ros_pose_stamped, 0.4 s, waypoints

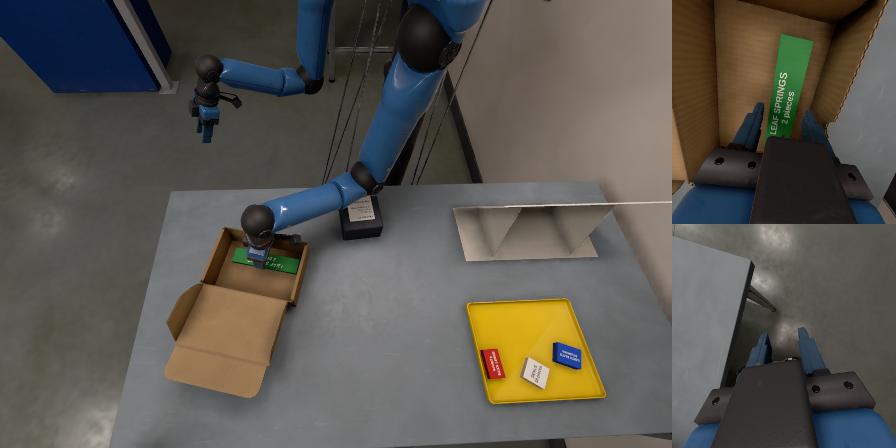R 505 -230 129, 41 0 -91, 0 -100 0, 40. L 505 222 58, 11 -9 -99, -65 -76 0, 55. Base. Camera 497 605 894, -24 -39 -89, -87 49 2
right_pose: {position: {x: 0.5046, y: -0.2305, z: 0.1288}, orientation: {x: 0.977, y: 0.001, z: 0.212, w: 0.002}}
right_gripper: {position: 0.0399}
left_pose: {position: {x: 0.5049, y: 0.2218, z: 0.0577}, orientation: {x: 0.936, y: -0.345, z: 0.066, w: 0.023}}
left_gripper: {position: 0.0553}
base: {forward: 0.0000, left: 0.0000, turn_left: 0.000}

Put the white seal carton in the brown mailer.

right_pose: {position: {x: 0.5046, y: -0.2305, z: 0.1287}, orientation: {x: 0.977, y: 0.001, z: 0.212, w: 0.002}}
left_pose: {position: {x: 0.4884, y: 0.2444, z: 0.1073}, orientation: {x: 0.951, y: -0.300, z: 0.070, w: 0.016}}
left_gripper: {position: 0.0593}
